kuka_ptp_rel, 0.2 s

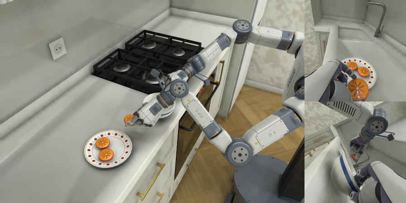R joints 97 -3 -109 65 -129 -1 -153, 635 274 51, 51 48 -71, -3 84 55, 3, tips 15 38 123, 23 54 124, 6 58 125, -10 43 55, -22 42 51. L joints 49 40 -13 90 3 -91 100, 683 506 91, 71 1 -70, 0 -100 -2, 33, tips 15 -14 124, 15 -80 126, 7 -45 63, -10 -43 56, -22 -41 51. Torso joints 601. Base. Camera 317 1096 758, 33 -69 -64, -91 -42 -1

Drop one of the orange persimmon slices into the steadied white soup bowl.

R: PTP_REL {A1 -0.27, A2 0.05, A3 0.12, A4 -0.03, A5 -0.14, A6 0.00, A7 -0.15}
R: GRIP(0.0)
L: PTP_REL {A1 -3.73, A2 2.58, A3 2.93, A4 4.79, A5 9.10, A6 4.67, A7 -6.06}
L: GRIP(18.0)
SET_torso({t1 1.5})
